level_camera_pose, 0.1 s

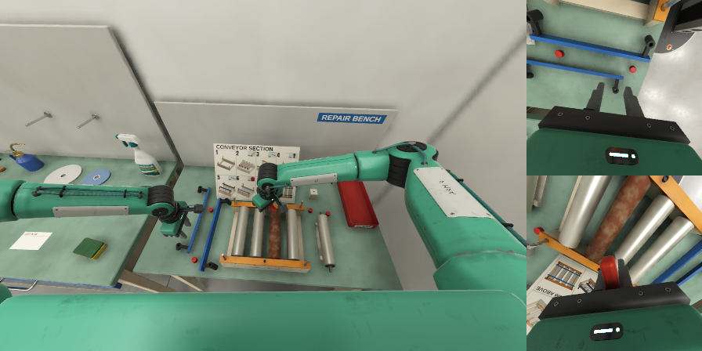R 17 636 360, 0 100 0, -75 0 -66, 15. L -295 642 277, 1 100 0, -7 1 -100, 37. Base. Camera 1674, 0 76 65, 100 0 0
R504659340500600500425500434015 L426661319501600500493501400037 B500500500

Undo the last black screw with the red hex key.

R505659345500600500403500476000
